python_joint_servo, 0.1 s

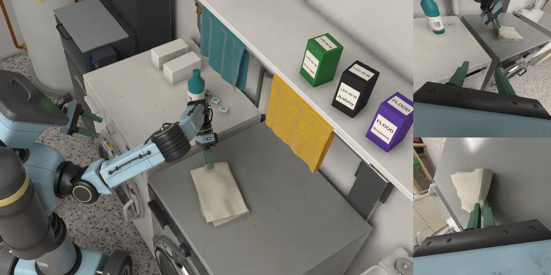R joints -19 129 -7 95 108 -99 -118, 262 -590 62, -58 -35 -73, 62 38 -68, 7. L joints 72 6 -60 129 -125 70 31, 270 -170 148, 17 -88 -45, -99 -15 -7, 58. Torso joints 116. Camera -727 -746 1422, 63 11 -77, 21 -98 3
right.servo_j([-0.339, 2.244, -0.129, 1.665, 1.878, -1.732, -2.060])
right.gripper.move(0.007)
left.servo_j([1.264, 0.101, -1.054, 2.250, -2.177, 1.226, 0.540])
left.gripper.move(0.058)
torso.move(0.116)

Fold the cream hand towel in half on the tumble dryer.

right.servo_j([-0.520, 2.269, -0.013, 1.616, 1.904, -1.705, -2.013])
right.gripper.move(0.004)
left.servo_j([1.263, 0.101, -1.054, 2.251, -2.176, 1.225, 0.539])
